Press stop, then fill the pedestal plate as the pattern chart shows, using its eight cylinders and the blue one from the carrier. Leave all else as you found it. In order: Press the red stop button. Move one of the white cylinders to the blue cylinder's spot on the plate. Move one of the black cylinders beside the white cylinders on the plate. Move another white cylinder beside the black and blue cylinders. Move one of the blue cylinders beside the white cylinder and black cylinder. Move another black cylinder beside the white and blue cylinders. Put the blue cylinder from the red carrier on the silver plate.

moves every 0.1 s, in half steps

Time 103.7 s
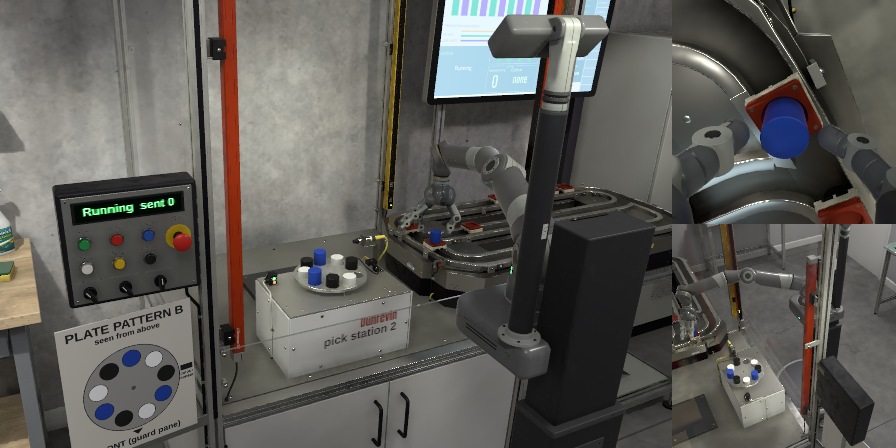C522 R597716779500600500400500508056t500460676i530625656m500538678r470625657e623635684

R499516502
R499510502
hold
hold
R501500498
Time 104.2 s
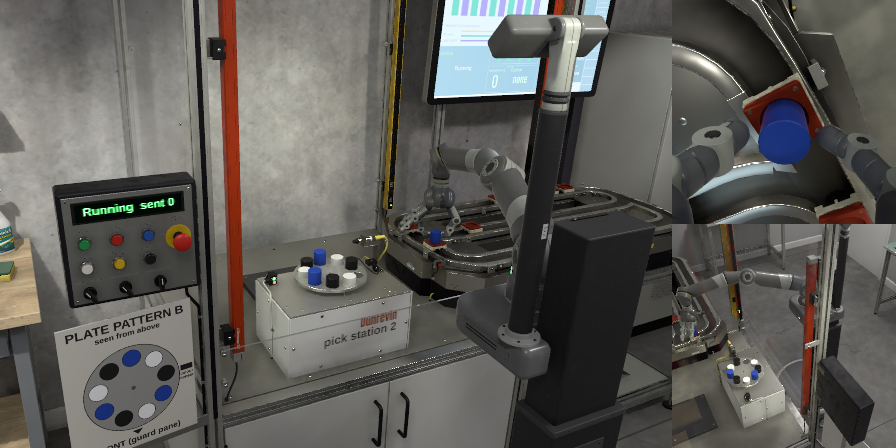C522 R597718779500600500400500508056t500460676i530625656m500538678r470625657e623636684

hold
R500500500
Rt500508500m500492500
Rt500512500m500488500
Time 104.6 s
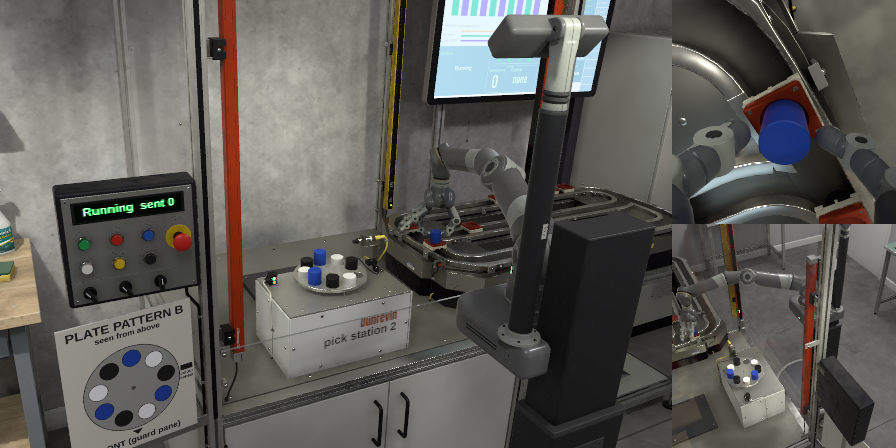C522 R597718779500600500400500508049t500463676i530625656m500535678r470625657e623636684

Rt500512500m500488500
Rt500503499i500499501m500496499r500499501
Rt500504499i500494505m500492498r500496504
Rt500508498i500493506m500487496r500493506
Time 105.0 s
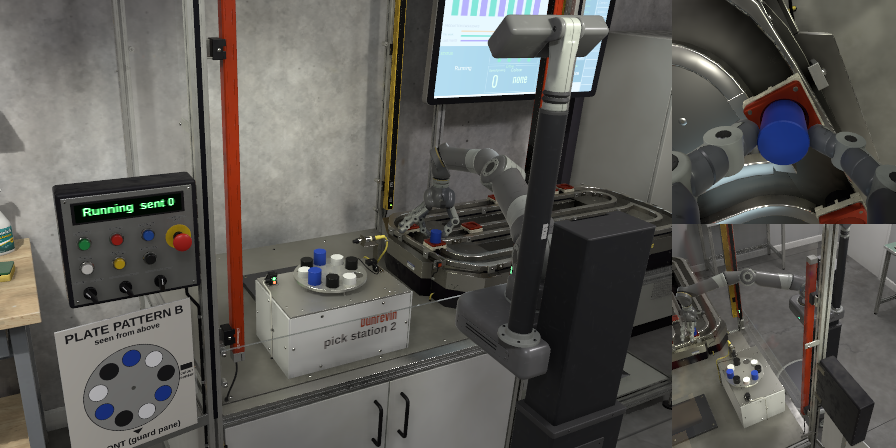C522 R597718779500600500400500508037t500468676i530624658m500529678r470624658e623636684

Rt500509498i500493506m500487496r500492507
Rt500510498i500492506m500486496r500490507
Ri500492506r500493505
Ri500492506r500494504
